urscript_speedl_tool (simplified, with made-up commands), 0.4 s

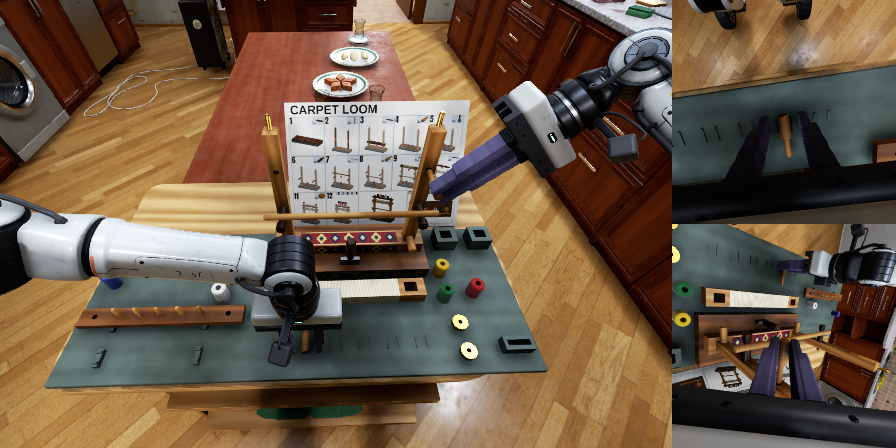R 167 334 363, -70 71 -3, -71 -70 -2, 14. L -57 580 213, 0 100 0, -100 0 -3, 40. Base. Head 0 49. Camera 613, 0 75 66, 100 0 0

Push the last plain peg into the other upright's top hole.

right: speedl(in_tool([0.001, 0.000, 0.001, 0.00, 0.00, 0.00]), a=5)
right: rq_move(241)
left: speedl(in_tool([-0.001, 0.001, 0.007, 0.00, 0.00, 0.00]), a=5)
left: rq_move(241)
set_base([0.000, 0.000, 0.000])
set_head([0.00, 0.00])
